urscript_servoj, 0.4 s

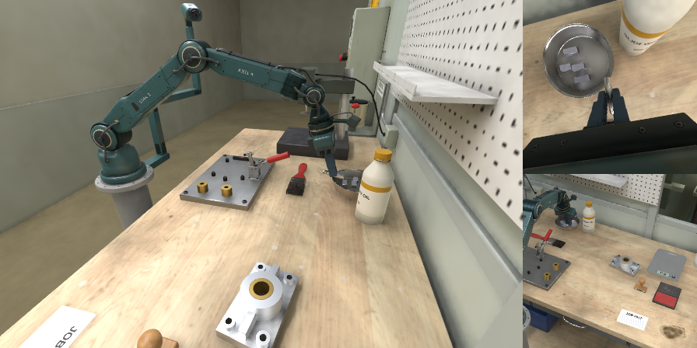R joints -10 51 62 5 49 4, 665 94 90, 32 -1 -95, 1 -100 1, 11. Camera 653 -563 413, -26 85 -47, 96 29 -2
servoj([-0.1691, 0.8819, 1.0832, 0.0919, 0.8521, 0.0735])
rq_move(230)

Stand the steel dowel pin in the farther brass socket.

servoj([-0.1099, 0.8231, 1.1087, 0.0308, 1.1924, 0.0362])
rq_move(255)
